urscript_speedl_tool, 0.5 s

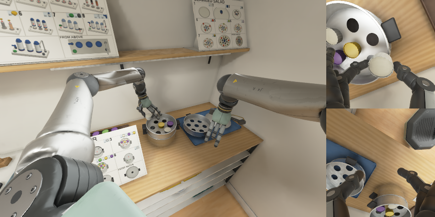R 284 446 409, 0 100 0, -56 0 -83, 65, tips 0 -42 145, 23 102 129, 0 40 147, -23 102 129. L -107 506 615, 18 98 -7, -92 19 34, 42, tips 0 31 145, 23 -88 140, 0 -28 146, -23 -89 139. Base. Head 36 35. Camera 684, 0 58 81, 100 0 0

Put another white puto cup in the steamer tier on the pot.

speedl(in_tool([0.000, 0.000, 0.000, 0.00, 0.00, 0.00]), a=5) # right
rq_move(123) # right
set_thumb([0.000, 0.000, 0.000]) # right
set_index([0.000, 0.000, 0.000]) # right
set_middle([0.000, 0.000, 0.000]) # right
set_ring([0.000, 0.000, 0.000]) # right
speedl(in_tool([-0.111, -0.145, 0.039, 0.02, -0.01, -0.03]), a=5) # left
rq_move(199) # left
set_thumb([0.000, 0.000, 0.000]) # left
set_index([0.000, 0.000, 0.000]) # left
set_middle([0.000, 0.000, 0.000]) # left
set_ring([0.000, 0.002, 0.001]) # left
set_base([0.000, 0.000, 0.000])
set_head([0.00, 0.00])
